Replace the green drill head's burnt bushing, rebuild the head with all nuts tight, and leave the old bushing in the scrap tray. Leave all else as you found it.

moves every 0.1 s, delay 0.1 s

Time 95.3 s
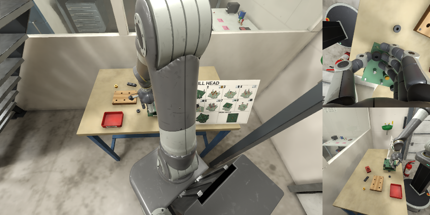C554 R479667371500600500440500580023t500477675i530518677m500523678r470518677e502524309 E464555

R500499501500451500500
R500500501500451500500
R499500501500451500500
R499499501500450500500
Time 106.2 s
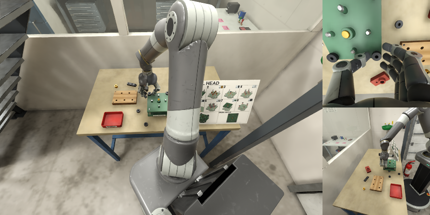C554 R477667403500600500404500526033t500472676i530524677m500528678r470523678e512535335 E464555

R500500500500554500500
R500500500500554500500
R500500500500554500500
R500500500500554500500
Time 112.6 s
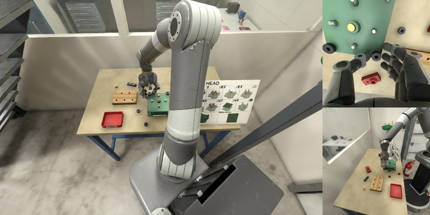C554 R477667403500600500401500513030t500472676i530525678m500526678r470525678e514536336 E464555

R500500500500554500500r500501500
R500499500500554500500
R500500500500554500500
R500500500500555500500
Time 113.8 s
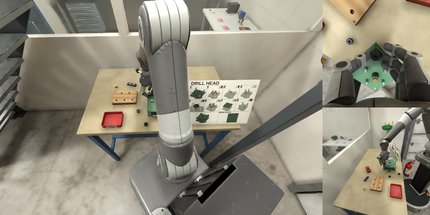C554 R478667403500600500583500556030t500472676i530526678m500526678r470526678e497534331 E464555

R500500500501554500500e490500496
R500500500500554500500
R500500499500554500500
R500500500500554499500
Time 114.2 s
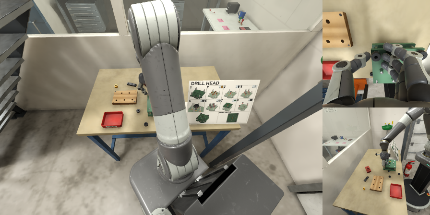C554 R478667403499600500597500476030t500472676i530526678m500526678r470526678e492534329 E464555

R499500500500554500500
R500500500500554500500t500504500i500496500m500497500r500496500
R501500500500554500500t500505500m500496500
R500500500500551500500i500496500r500496500e488502497
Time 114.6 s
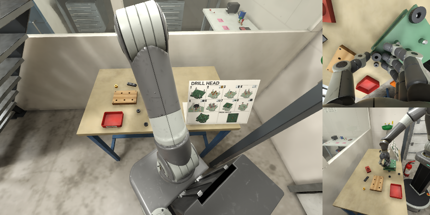C554 R478667403499600500538500407026t500474676i530524678m500524678r470524678e485535327 E464555

R499500499500531499500t500501500i500499500m500501500r500499500
R500500500500507499500t500503499i500499500m500498500r500499500
R500500500500478500500t500508497i500497499m500496499r500497499
R501500500500455500500t500511496i500496499m500494499r500496499
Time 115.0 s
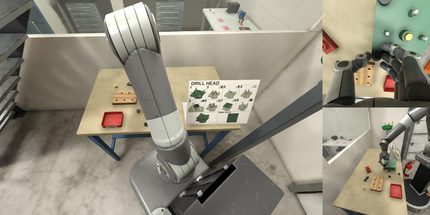C554 R477667403500600500517500401025t500476676i530522678m500524678r470522678e485535327 E464555

R501500500500446500500m500494498
R501499499500445500500t500510497i500496499m500493498r500496499
R501499499500445500500t500510497m500492498
R501500499500446500500
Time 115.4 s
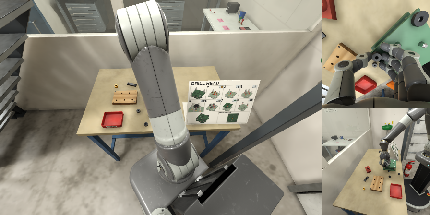C554 R477667403500600500583500444023t500477675i530518677m500524678r470518677e490534329 E464555

R501499499500446500500e517498504
R502499499500445500500
R502500500500445500500t500510497i500499500m500491498r500499500
R502500500500445500500
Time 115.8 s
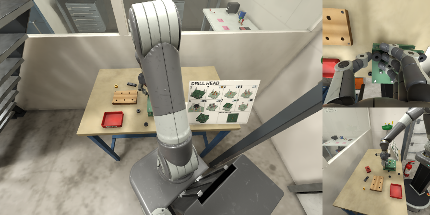C554 R477667403500600500597500524023t500478675i530517676m500524678r470517676e497534330 E464555

R502499500500445500500
R502500501500445500500
R502500501500446500500m500491497
R502500501500446500500
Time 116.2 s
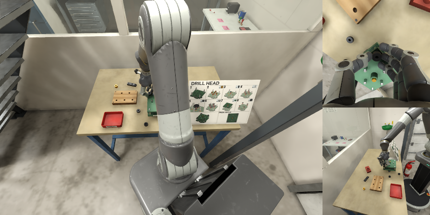C554 R477667403500600500546500589023t500478676i530516676m500524679r470516676e502534332 E464555

R502500502500445500500
R502500502500445500500
R501500502500446500500e516502506
R501500502500446500500
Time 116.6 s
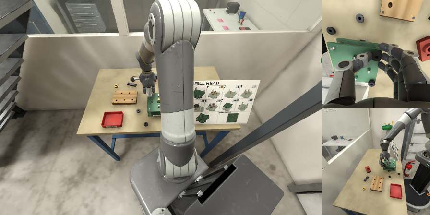C554 R477667403500600500456500590023t500478676i530516676m500524678r470516676e508534334 E464555

R501500502500445500500
R500500502500445500500
R500500502500446500500
R499500502500445500500
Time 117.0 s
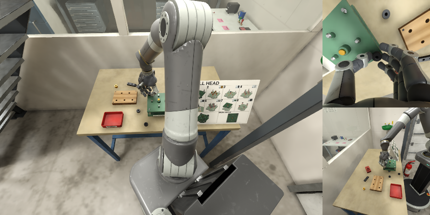C554 R478667403500600500404500528023t500478676i530516676m500524678r470516676e513535335 E464555

R499500501500445500500
R499500501500446500500
R499500501500446500500
R499500500500445500500e517506506
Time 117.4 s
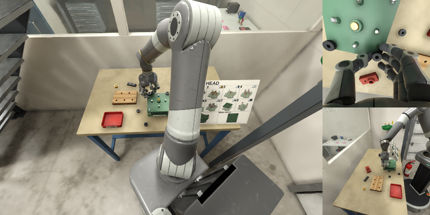C554 R478667403500600500410500456023t500478676i530516676m500524678r470516676e519537337 E464555

R499500500500446500500
R499500500500450500500t500507498m500492498
R499500499500468500500t500503499m500497499
R499500499500489500500t500499500i500501500m500501500r500501500
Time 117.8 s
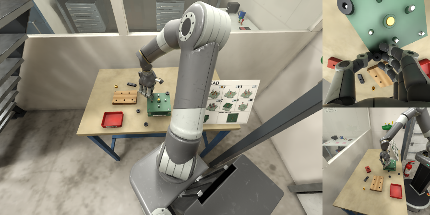C554 R478667403500600500465500406023t500478676i530516676m500524678r470516676e525539339 E464555

Rt500498500i500502500m500502500r500502500
Rt500497500i500504500m500503500r500504500
Rt500497500i500505500m500504500r500505500
Rm500502500
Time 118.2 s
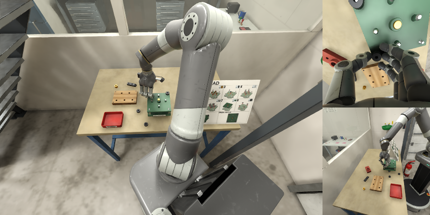C554 R477667403500600500469500405029t500475676i530518676m500527679r470518676e525539339 E464555

R500500500500503500500t500498499i500502500m500499500r500502500
R500500500500521500500i500502501r500502501
R500500500500542500500t500499500i500503501r500503501
R500499500500552500500t500499500i500504501r500504501
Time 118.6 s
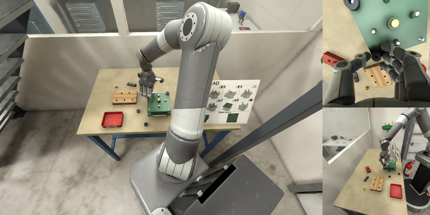C554 R477667403500600500449500414031t500473675i530521677m500527679r470522677e522538338 E464555

R500499500500554500500
R500500500500554500500i500503501
R500500500500554500500r500502501
R500499500500554500500e489497496
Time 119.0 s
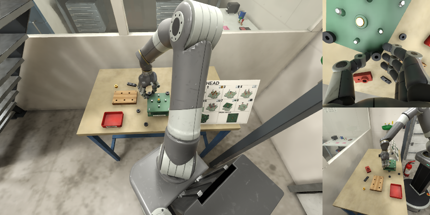C554 R477667403500600500402500480031t500472676i530525678m500526679r470525677e515536336 E464555

R500500500500554500500
R501500500500555500500
R500500500500555500500
R500500500500554500500
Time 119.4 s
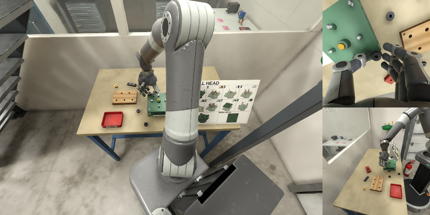C554 R477667403500600500427500568031t500472676i530526678m500526679r470526678e510535334 E464555

R500500500500554500500
R500499500500554500500
R500499499500554500500
R500500499500554500500
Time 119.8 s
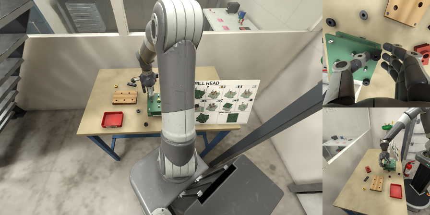C554 R477667403500600500491500600031t500472676i530526678m500526679r470526678e504534332 E464555

R500500500500554500500e491500497
R500500500500554500500
R500500500500554500500
R499500500500554500500
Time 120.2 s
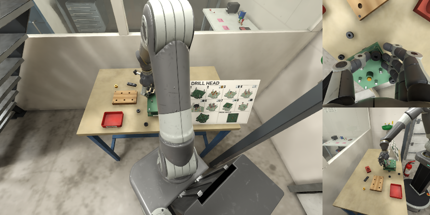C554 R477667403500600500568500574031t500472676i530526678m500526679r470526678e499534331 E464555

R500500500500555500500
R500500500500555500500
R500500500500554500500
R500500500500554499500
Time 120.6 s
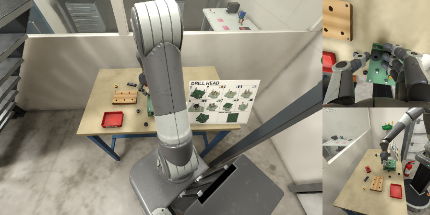C554 R477667403499600500600501498031t500472676i530526678m500526679r470526678e493534329 E464555

R500500500500554499500e489501497
R500500500500554500500
R501500500500554500500t500503501i500497500m500496500r500496500
R500500500500554500500t500504501i500495500m500494500r500495500
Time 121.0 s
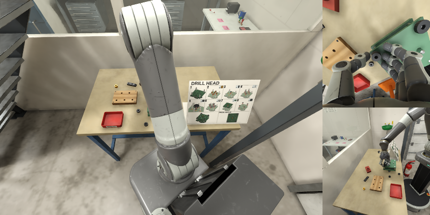C554 R478667403500600500558500418030t500472676i530526678m500526679r470526678e488534328 E464555

R499500500500552500500t500504500i500495500m500494500r500495500
R500500500500533500500t500501500i500500499m500499500r500499500
R500500500500509499500t500504498i500499499m500497498r500499499
R500500500500481499500t500508497i500498499m500495498r500497499
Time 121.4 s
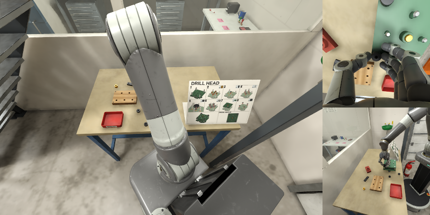C554 R477667403500600500512500401026t500475676i530522677m500524679r470522678e483535327 E464555

R500500500500457500500t500511496i500496499m500493497r500496498
R500499500500446501500
R500499499500445500500t500510497i500496499m500492498r500496499
R500499499500446500500e517497504
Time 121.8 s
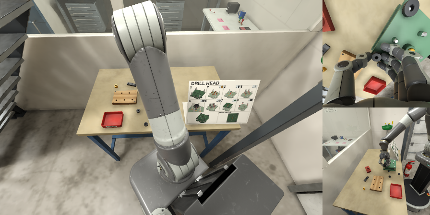C554 R477667403500600500576500435023t500477675i530518677m500523678r470518676e489534328 E464555

R501499499500446500500
R501499499500445500500t500510497m500490498
R501499499500445500500i500499500
R502500499500446500500m500490497r500499500
